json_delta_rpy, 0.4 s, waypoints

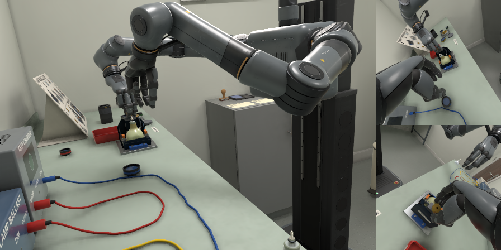R 585 -222 119, 0 -1 -100, -14 99 -1, 32, tips 17 23 123, 26 71 125, 6 71 125, -13 40 66. L 583 38 188, 0 0 -100, -17 99 0, 30, tips 17 -24 123, 26 -70 125, 6 -71 125, -13 -40 67. Base. Camera 794 788 322, -38 -89 -26, -90 42 -10

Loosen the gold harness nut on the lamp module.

{"right": {"position": {"x": -1.3, "y": -0.6, "z": 0.1}, "rotation": {"roll": 0.7, "pitch": -0.2, "yaw": -47.2}, "grip": 0.33, "thumb": {"thumb_x": -0.1, "thumb_y": 0.2, "thumb_z": 0.0}, "index": {"index_x": 0.4, "index_y": 0.0, "index_z": 0.0}, "middle": {"middle_x": 0.0, "middle_y": 0.6, "middle_z": 0.0}, "ring": {"ring_x": -0.2, "ring_y": -0.2, "ring_z": 0.5}}, "left": {"position": {"x": -0.9, "y": -0.9, "z": 0.4}, "rotation": {"roll": 0.0, "pitch": -0.1, "yaw": 0.0}, "thumb": {"thumb_x": 0.1, "thumb_y": 0.3, "thumb_z": 0.1}, "index": {"index_x": -0.3, "index_y": -0.2, "index_z": 0.0}, "middle": {"middle_x": 0.0, "middle_y": -0.2, "middle_z": 0.1}, "ring": {"ring_x": 0.0, "ring_y": 0.0, "ring_z": 0.1}}, "base": {"forward": -0.1, "left": 0.0, "turn_left": 0.0}}
